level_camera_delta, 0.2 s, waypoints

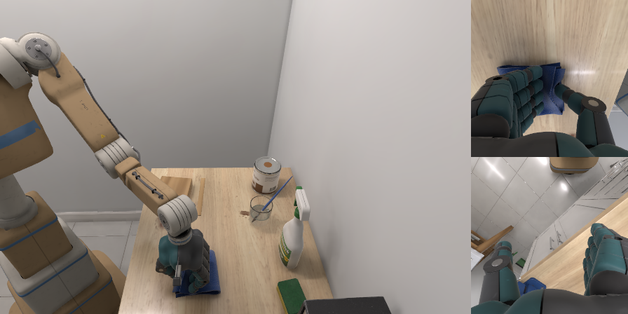R -388 649 44, 0 100 0, 65 0 76, 156, tips 0 -96 181, 43 93 184, 14 93 184, -14 93 184, -43 93 184. L -105 808 440, 1 100 -1, -100 1 -6, 23, tips 0 25 179, 43 -25 183, 14 -25 183, -14 -25 183, -43 -25 183. Camera 1757, 4 63 77, 100 -6 0

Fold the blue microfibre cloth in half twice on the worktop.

R500500500500500500500 L500501500500500500477t500482493i500508498m500508498r500508498l500508498
